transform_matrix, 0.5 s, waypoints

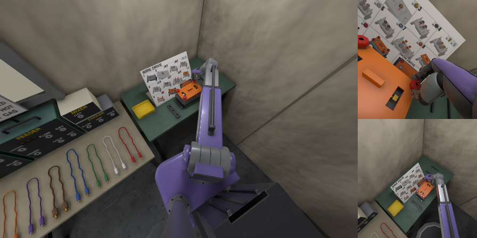R 646 -339 125, -1 0 -100, 98 21 -1, 20, tips 11 30 121, 25 63 123, 5 66 123, -8 28 68, -16 30 59. Base. Camera 16 139 826, 45 -23 -86, -46 -89 0
matrix: -0.209 0.978 -0.009 0.646 0.978 0.209 0.003 -0.339 0.004 -0.008 -1.000 0.125; gripper: 0.020; thumb: 0.011 0.030 0.121; index: 0.025 0.063 0.123; middle: 0.005 0.066 0.123; ring: -0.008 0.028 0.068; little: -0.016 0.030 0.059
base: 0.000 0.000 0.000

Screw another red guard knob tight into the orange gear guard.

matrix: 0.475 0.880 -0.010 0.645 0.880 -0.475 0.001 -0.338 -0.003 -0.009 -1.000 0.125; gripper: 0.003; thumb: 0.023 0.058 0.108; index: 0.021 0.050 0.119; middle: 0.006 0.049 0.115; ring: -0.008 0.029 0.064; little: -0.017 0.031 0.057
base: 0.000 0.000 -0.001
